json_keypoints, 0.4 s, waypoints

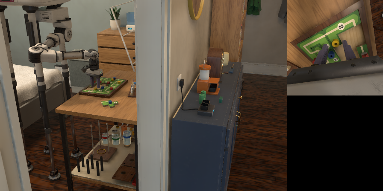R 539 -123 36, 0 0 -100, -97 24 0, 42. Base. Camera 1566 -1974 820, -32 87 -38, 94 34 -1
{"arm": {"points": [538.6, -123.9, 155.7, 569.2, -130.9, 35.8, 508.9, -116.0, 35.6]}, "base": [0.0, 0.0, 0.000]}

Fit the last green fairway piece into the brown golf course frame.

{"arm": {"points": [572.2, -150.7, 183.3, 601.7, -161.2, 63.3, 543.3, -140.1, 63.2]}, "base": [0.3, 0.0, 0.000]}
